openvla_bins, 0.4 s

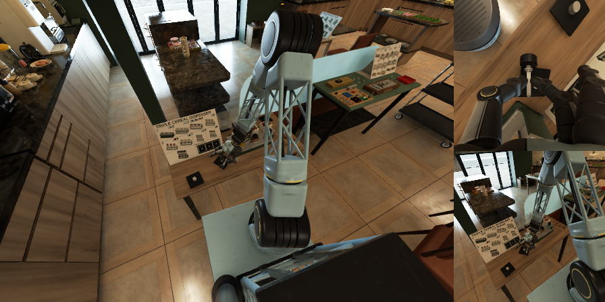R -8 62 1007, -33 61 72, -86 -51 4, 2, tips 0 -15 175, 30 101 174, 0 10 177, -30 95 176. Base. Camera 938, 0 -60 -80

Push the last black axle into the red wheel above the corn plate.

110 144 132 102 133 180 0 128 128 128 128 128 128 128 128 128 128 128 128 128 128 128
